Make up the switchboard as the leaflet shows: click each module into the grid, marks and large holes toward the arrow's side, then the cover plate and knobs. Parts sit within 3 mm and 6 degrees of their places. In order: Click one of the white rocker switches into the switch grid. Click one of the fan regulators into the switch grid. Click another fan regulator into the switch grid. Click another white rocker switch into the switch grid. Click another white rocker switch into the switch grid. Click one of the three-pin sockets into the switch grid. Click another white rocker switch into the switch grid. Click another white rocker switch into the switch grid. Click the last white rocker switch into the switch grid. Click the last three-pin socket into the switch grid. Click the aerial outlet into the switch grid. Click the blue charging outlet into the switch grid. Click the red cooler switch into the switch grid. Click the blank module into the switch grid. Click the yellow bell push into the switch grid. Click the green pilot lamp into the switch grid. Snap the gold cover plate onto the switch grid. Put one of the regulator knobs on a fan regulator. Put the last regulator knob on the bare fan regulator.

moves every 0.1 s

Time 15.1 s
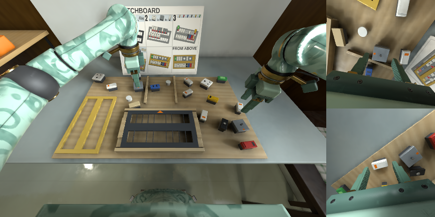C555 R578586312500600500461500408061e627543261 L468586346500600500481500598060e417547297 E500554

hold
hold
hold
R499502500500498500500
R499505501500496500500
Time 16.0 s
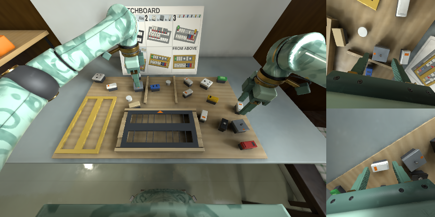C555 R578590313500600500467500405061e627546261 L468586346500600500481500598060e417547297 E500554

R500504500
R500502499500500500475
R500501499
hold
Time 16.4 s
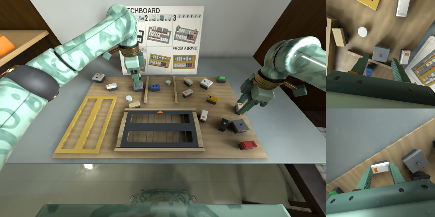C555 R578592313500600500467500405044e627546261 L468586346500600500481500598060e417547297 E500554

hold
R499499500
R495493499500499500500
R489487497500498500500
R477484495500497500500
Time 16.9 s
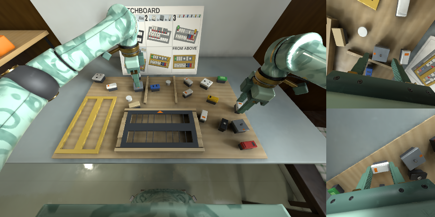C555 R575589312500600500469500405044e626545262 L468586346500600500481500598060e417547297 E500554

R464485493500495500500
R453486491500494500500
R446488490500493500500
R444490489500493501500
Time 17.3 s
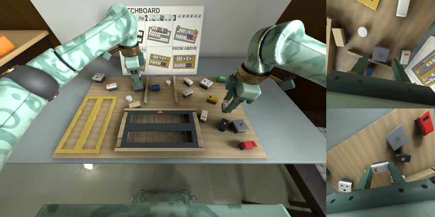C555 R556583309501600500477500403044e618542274 L468586346500600500481500598060e417547297 E500554

R443492489500493501500
R443494489500493501500e460496534
R442495489500492500500e455497533
R441496489500492501500e451496530
